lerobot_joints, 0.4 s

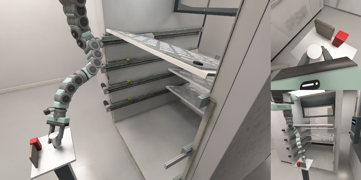R joints 109 -3 -19 23 -21 -17 -27, 137 -502 886, -1 -61 -79, -100 3 0, 45. Torso joints 527. Base. Camera 683 -909 1555, -16 83 -53, 98 20 0
{"j1.pos": 109.4, "j2.pos": -2.8, "j3.pos": -18.9, "j4.pos": 23.5, "j5.pos": -21.2, "j6.pos": -16.6, "j7.pos": -26.8, "grip.pos": 41, "t1.pos": 527.4, "forward.pos": 0.0, "left.pos": 0.0, "turn_left.pos": 0.0}

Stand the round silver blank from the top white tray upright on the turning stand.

{"j1.pos": 109.6, "j2.pos": -2.8, "j3.pos": -18.8, "j4.pos": 23.3, "j5.pos": -21.2, "j6.pos": -16.4, "j7.pos": -26.6, "grip.pos": 32, "t1.pos": 527.6, "forward.pos": 0.0, "left.pos": 0.0, "turn_left.pos": 0.0}
